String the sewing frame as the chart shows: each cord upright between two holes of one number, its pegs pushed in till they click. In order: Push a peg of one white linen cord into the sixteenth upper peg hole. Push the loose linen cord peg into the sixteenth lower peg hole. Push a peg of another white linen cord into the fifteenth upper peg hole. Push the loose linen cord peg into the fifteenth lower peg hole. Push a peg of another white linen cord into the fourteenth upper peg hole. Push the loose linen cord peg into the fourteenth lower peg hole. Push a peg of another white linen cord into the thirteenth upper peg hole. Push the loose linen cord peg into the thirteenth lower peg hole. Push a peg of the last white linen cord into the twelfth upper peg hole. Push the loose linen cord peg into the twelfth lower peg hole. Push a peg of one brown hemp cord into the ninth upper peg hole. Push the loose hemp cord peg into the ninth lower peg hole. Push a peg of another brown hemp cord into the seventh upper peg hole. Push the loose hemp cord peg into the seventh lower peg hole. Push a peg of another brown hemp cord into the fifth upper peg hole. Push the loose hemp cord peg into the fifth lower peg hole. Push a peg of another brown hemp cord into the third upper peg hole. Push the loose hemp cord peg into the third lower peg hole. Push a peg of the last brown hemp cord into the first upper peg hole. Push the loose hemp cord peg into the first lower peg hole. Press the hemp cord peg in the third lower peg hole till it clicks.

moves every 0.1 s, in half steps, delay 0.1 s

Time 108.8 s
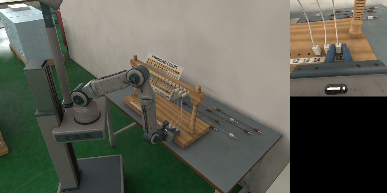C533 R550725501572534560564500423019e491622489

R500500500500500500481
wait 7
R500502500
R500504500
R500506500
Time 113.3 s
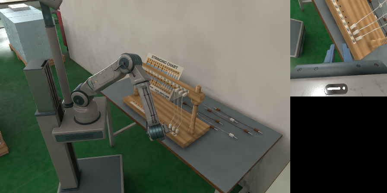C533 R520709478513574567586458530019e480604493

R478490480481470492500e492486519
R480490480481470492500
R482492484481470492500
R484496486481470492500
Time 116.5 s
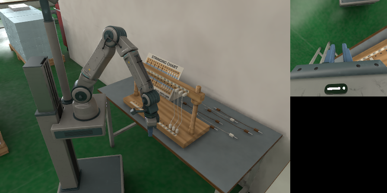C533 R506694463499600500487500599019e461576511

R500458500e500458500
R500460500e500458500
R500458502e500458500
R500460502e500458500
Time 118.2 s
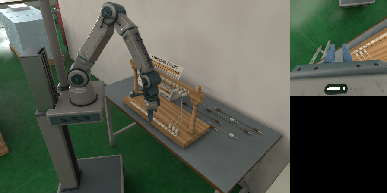C533 R506671463499600500486500599019e462552511

B500500486
B500500475
R500500498 B500500465
B500500456
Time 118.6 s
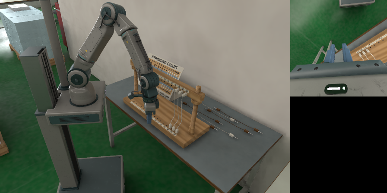C533 R503671458499600500491500600019e462552508

R500500498 B500500449
B500500442
R498498498 B500500436
B500500429
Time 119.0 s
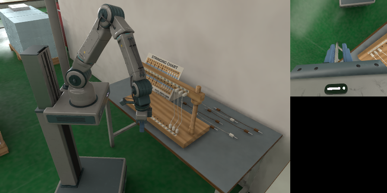C533 R492671439499600500509500600019e461552495

B500500424
B500500420
B500500417
B500500415
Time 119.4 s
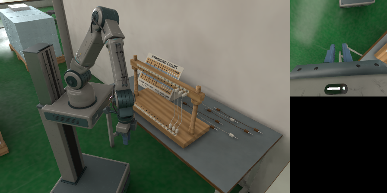C533 R476671421499600500528500596019e457552484

B500500414
B500500414
B500500416
B500500418
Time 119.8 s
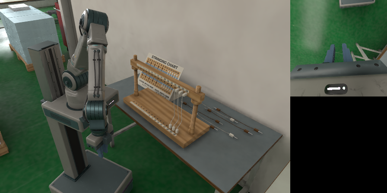C533 R452671404500600501551500586019e449552470

B500500422
R500500500 B500500426
B500500432
B500500438
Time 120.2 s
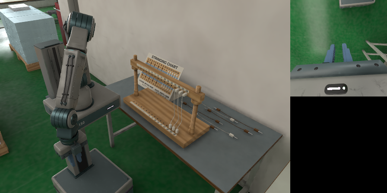C533 R424671393500600501571500571019e436552456

B500500445
B500500453
B500500462
R502500500 B500500471
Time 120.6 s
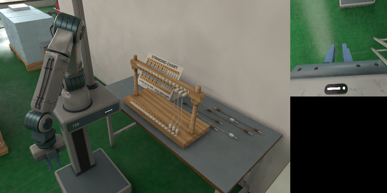C533 R407671390500600501580500560019e428552451

B500500480
B500500489
R502500502
hold
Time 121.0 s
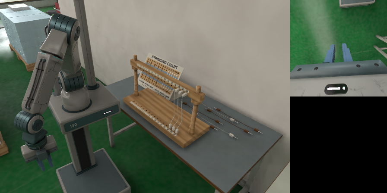C533 R403671389500600501582500557019e425552449

hold
hold
B501500500
B505500500
B512500499
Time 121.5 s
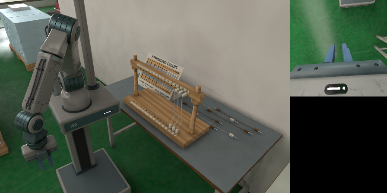C533 R403671389500600501582500557019e426552449

B521500499
B531500499
B540500499
B547500499
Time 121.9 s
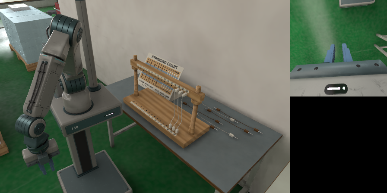C533 R407671383500600501582500557019e430552443

B554500499
B560500499
B565500499
B568500499
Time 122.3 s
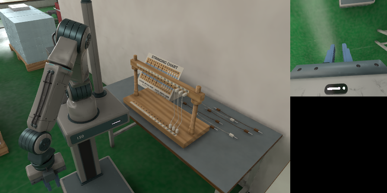C533 R419671365500600501583500557019e442552424

B570500499
B572500498
B573500498
B571500498
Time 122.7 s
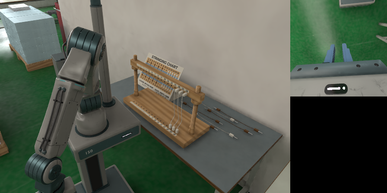C533 R437671337500600501583500556019e463552394

B569500499
B565500499
B561500499
B555500499
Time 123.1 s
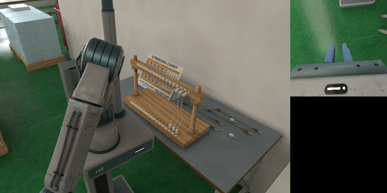C533 R453671313500600501583500556019e478552371

B548500499
B540500499
B532500499
B524500499
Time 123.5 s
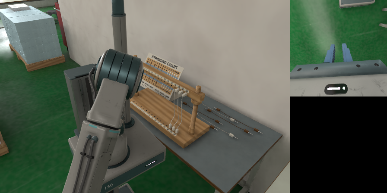C533 R464671297500600501583500556019e488552356

B515500500
hold
B501500504
B501500509
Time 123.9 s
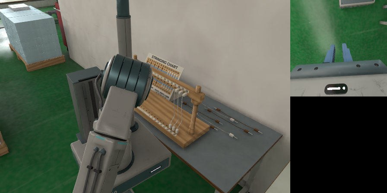C533 R466671292500600501583500556019e490552352

B502500516
B504500522
B505500528
R502500500 B506500534
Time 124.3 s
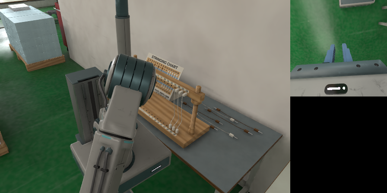C533 R472671292500600501580500559019e494552353

B507500539
B508500544
B508500548
B509500553
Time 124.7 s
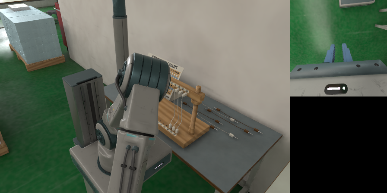C533 R489671292500600501573500568019e503552355

B510500558
B512501563
R502500502 B512501568
B513501571
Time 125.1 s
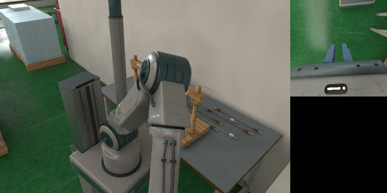C533 R509671295500600501562500578019e512552359

B513501574
B514501578
B514501581
B515501584
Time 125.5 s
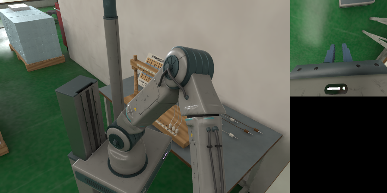C533 R540671306499600501541500591019e530552370

B515501586
B516501588
B516501589
B516501590
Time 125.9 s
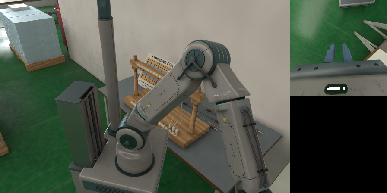C533 R568671324499600500518500598019e543552384

B516501590
B516502590
B516502591
B516502590
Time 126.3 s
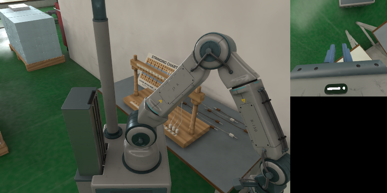C533 R592671350499600500491500600019e552552402

B516502587
B515502585
B515502583
B515502581
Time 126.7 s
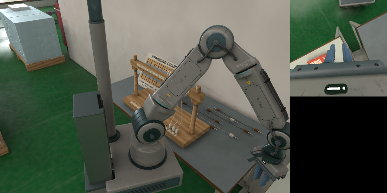C533 R608671381499600500466500594019e556552421

B514501578
B513501575
B513501572
B512501569
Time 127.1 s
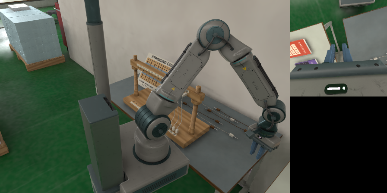C533 R615671408499600500448500586019e556552433

B511501564
B511501560
B510501556
R502500500 B509501551
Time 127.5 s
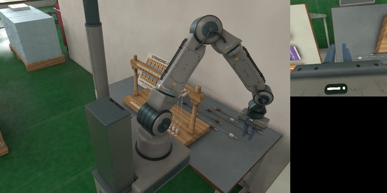C533 R616671437499600500431500573019e553552451

B508501545
B507501540
R500500498 B506501534
B505501529
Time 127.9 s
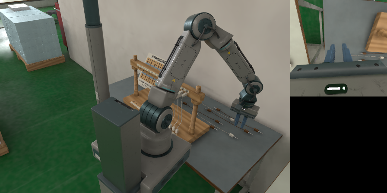C533 R614671454499600500423500563019e550552459

B504501523
B503501518
B502501512
B501501506
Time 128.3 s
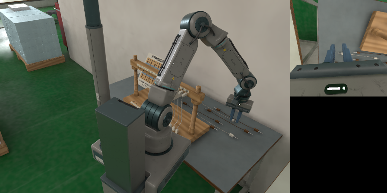C533 R612671462499600499419500558019e548552463

R502500498
hold
R500500500
hold
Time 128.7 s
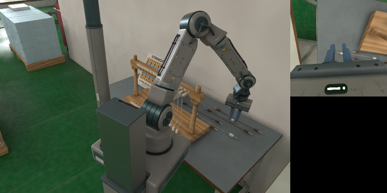C533 R612671463499600500418500558019e548552463

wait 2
B500500500
R502504502498496500500
R505512506494488503500
R510524513487478506500e522520516
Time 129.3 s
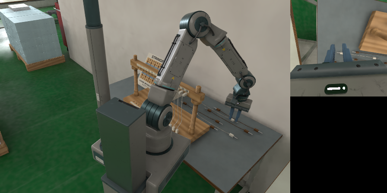C533 R612671463499600499418500557019e548552463

R514536519481468506500e532528521
R519546524479460508500e541538528
R522558532477452511500e550550531
R527568541475444511500e558560532
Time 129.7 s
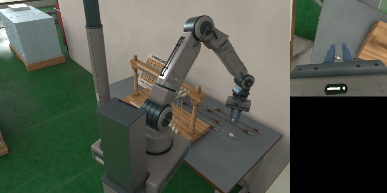C533 R616680467496599484406501534019e557561470

R534578549477440511500e562568529
R537584558479438508500e565576525
R536588566483438508500e565582519
R537588576489442505500e562584513
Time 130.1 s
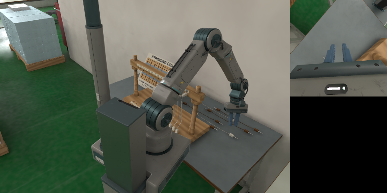C533 R622696478499594466401496490019e571577475

R537588580494446503500e559586507
R535582583500450500500e555582502
R533572581504456498500e548578497
R532560573506464495500e540572494
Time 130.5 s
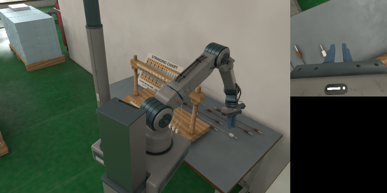C533 R629712493509593464410492458019e580591476

R531550563508472495500e533562490
R526538553507480493500e525550491
R521526540508486495500e519536492
R513516525506492495500e511524493
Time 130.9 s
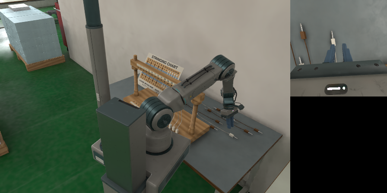C533 R635723507519594470421497439019e587605475

R507506511e506510495
Re502502500
hold
R500502498500498500500
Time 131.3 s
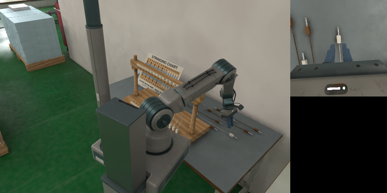C533 R637725510522594473423500437019e589608474

hold
R500502500500500500507
R502506498
R504514496
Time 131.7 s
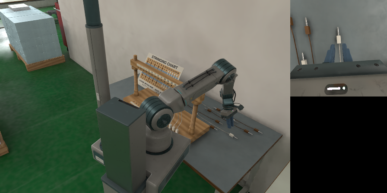C533 R637726510522594474423500436021e589608474

R505524491
R507534489
R509542489
R509542489
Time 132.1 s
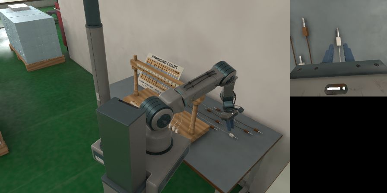C533 R638731508522594473423500436026e590613474

R511538487
R509530489500498500500
R505520493
R502512496
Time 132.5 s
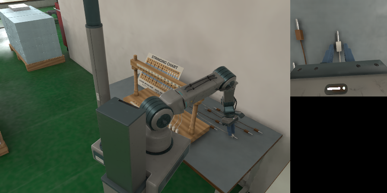C533 R640739506522594473424500436026e592619474

hold
R500500500
hold
hold
R500500500500500500474
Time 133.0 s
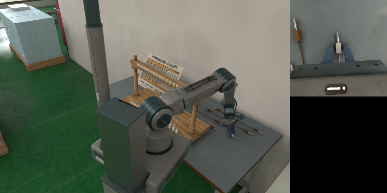C533 R640740506522594473424500436026e592619474

hold
hold
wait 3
R500496500
R498490500
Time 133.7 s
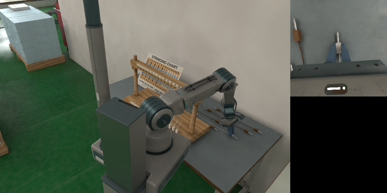C533 R640740506522594473424500436013e592619474

R498480500
R498470502
R496458502
R496448504
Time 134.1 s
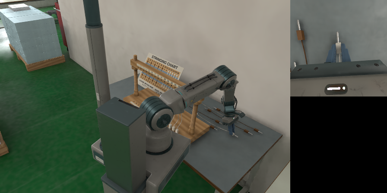C533 R640735506522594474424500435013e591616474

R494436505
R496426504
R495416507
R493410509e488442479
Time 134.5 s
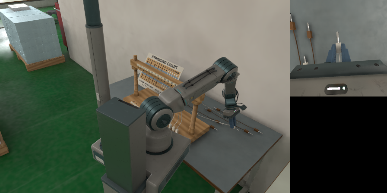C533 R639721507522594474424500436013e589605472

R493408511e486442479
R495408507
R495408509
R491412511500498502500
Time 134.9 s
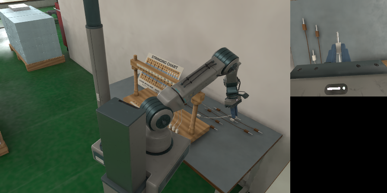C533 R638702509522594474424500435013e586592468

R491414513500496502500
R493416509500496500500
R493418509500496500500
R493422509500494500500
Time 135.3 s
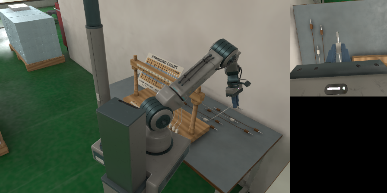C533 R636681511523594475426500433013e580579465

R491426509500492500500
R491430505498492500500
R488434501498492500500
R487438495500492500500e481466476
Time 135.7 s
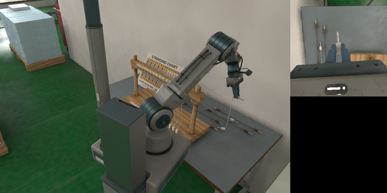C533 R634666513524594476430500429013e575572462

R483442488500490500500e480462468
R477448478500486500500
R471458471500484500500
R466468462500482500500
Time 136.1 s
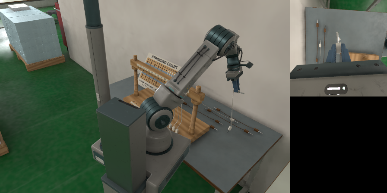C533 R629656508527594478437500423013e570563454

R460476452500482502500
R455482443500480502500
R450490435500478500500
R444496432500476500500
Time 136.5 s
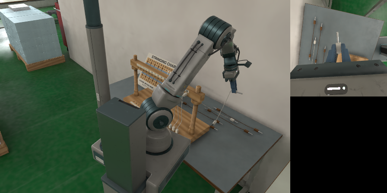C533 R620652497530594483449500414013e560552444

R442498432498476500500
R446498434498478502500
R453498439500482502500
R460498446500484502500
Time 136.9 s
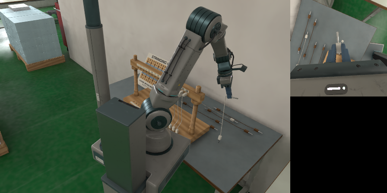C533 R610652484532594487462500407013e550545437

R465498456500486500500
R470500465500488500500
R479500472500492500500
R486500481500494500500
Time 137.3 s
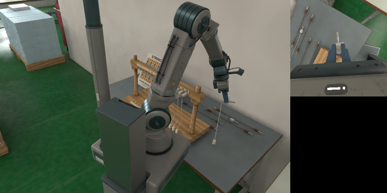C533 R603651475533594490472500404013e536540432

R491500489
R496500496498498500500
hold
hold
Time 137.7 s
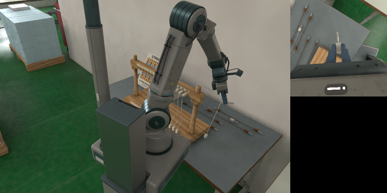C533 R602651474533594490474499404013e535539432

hold
hold
hold
hold
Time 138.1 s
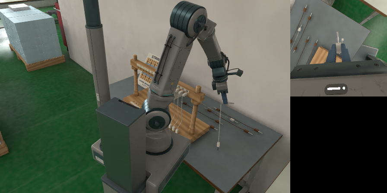C533 R602651474533594490474499404013e535539432

hold
B499500500
B490500500
B476500500
